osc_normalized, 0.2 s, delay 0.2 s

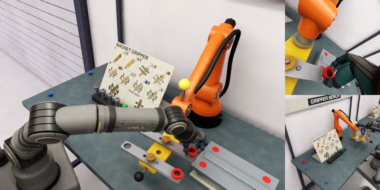R 537 -257 176, -1 -1 -100, 100 -9 -1, 29, tips 13 17 105, 18 60 105, 3 58 105. Base. Camera 123 -597 782, 42 68 -60, 86 -52 1

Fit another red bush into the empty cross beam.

[-0.005, -0.006, -0.002, 0.000, 0.000, 0.000, 0.66, 0.000, 0.000, 0.000, 0.000, 0.000, 0.000, 0.000, 0.000, 0.000, 0.000, 0.000, 0.000]
